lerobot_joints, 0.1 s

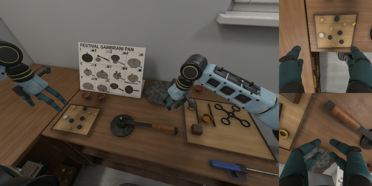R joints 81 30 -75 97 81 -92 -59, 491 -60 113, 9 13 -99, -56 83 5, 19, tips 19 -18 131, 19 17 131, -19 18 131, -19 -18 131. L joints -23 76 46 116 87 -115 107, 343 455 166, 0 0 -100, 0 -100 0, 112, tips 19 66 131, 19 -66 131, -19 -66 131, -19 66 131. Torso joints 580. Base. Head 12 45. Camera 132 18 523, 69 15 -71, 21 -98 0
{"right_j1.pos": 80.6, "right_j2.pos": 30.0, "right_j3.pos": -74.9, "right_j4.pos": 97.2, "right_j5.pos": 81.3, "right_j6.pos": -92.3, "right_j7.pos": -58.8, "right_grip.pos": 17, "right_thumb_x.pos": 18.7, "right_thumb_y.pos": -18.1, "right_thumb_z.pos": 131.3, "right_index_x.pos": 18.6, "right_index_y.pos": 17.4, "right_index_z.pos": 130.9, "right_middle_x.pos": -18.6, "right_middle_y.pos": 17.5, "right_middle_z.pos": 131.0, "right_ring_x.pos": -18.6, "right_ring_y.pos": -17.6, "right_ring_z.pos": 130.8, "left_j1.pos": -23.4, "left_j2.pos": 75.8, "left_j3.pos": 46.4, "left_j4.pos": 115.8, "left_j5.pos": 87.4, "left_j6.pos": -115.5, "left_j7.pos": 106.9, "left_grip.pos": 100, "left_thumb_x.pos": 18.6, "left_thumb_y.pos": 66.0, "left_thumb_z.pos": 131.1, "left_index_x.pos": 18.6, "left_index_y.pos": -66.1, "left_index_z.pos": 131.0, "left_middle_x.pos": -18.6, "left_middle_y.pos": -66.1, "left_middle_z.pos": 131.0, "left_ring_x.pos": -18.6, "left_ring_y.pos": 66.1, "left_ring_z.pos": 131.1, "t1.pos": 580.5, "forward.pos": 0.0, "left.pos": 0.0, "turn_left.pos": 0.0, "pan.pos": 12.0, "tilt.pos": 44.9}

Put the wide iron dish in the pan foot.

{"right_j1.pos": 79.6, "right_j2.pos": 31.2, "right_j3.pos": -73.8, "right_j4.pos": 95.5, "right_j5.pos": 80.2, "right_j6.pos": -90.6, "right_j7.pos": -51.4, "right_grip.pos": 17, "right_thumb_x.pos": 18.7, "right_thumb_y.pos": -18.3, "right_thumb_z.pos": 131.3, "right_index_x.pos": 18.6, "right_index_y.pos": 17.7, "right_index_z.pos": 131.5, "right_middle_x.pos": -18.6, "right_middle_y.pos": 17.9, "right_middle_z.pos": 131.6, "right_ring_x.pos": -18.6, "right_ring_y.pos": -17.8, "right_ring_z.pos": 131.4, "left_j1.pos": -23.4, "left_j2.pos": 75.8, "left_j3.pos": 46.4, "left_j4.pos": 115.8, "left_j5.pos": 87.4, "left_j6.pos": -115.5, "left_j7.pos": 106.9, "left_grip.pos": 100, "left_thumb_x.pos": 18.6, "left_thumb_y.pos": 66.0, "left_thumb_z.pos": 131.1, "left_index_x.pos": 18.6, "left_index_y.pos": -66.1, "left_index_z.pos": 131.0, "left_middle_x.pos": -18.6, "left_middle_y.pos": -66.1, "left_middle_z.pos": 131.0, "left_ring_x.pos": -18.6, "left_ring_y.pos": 66.1, "left_ring_z.pos": 131.1, "t1.pos": 580.5, "forward.pos": 0.0, "left.pos": 0.1, "turn_left.pos": 0.0, "pan.pos": 12.1, "tilt.pos": 44.9}
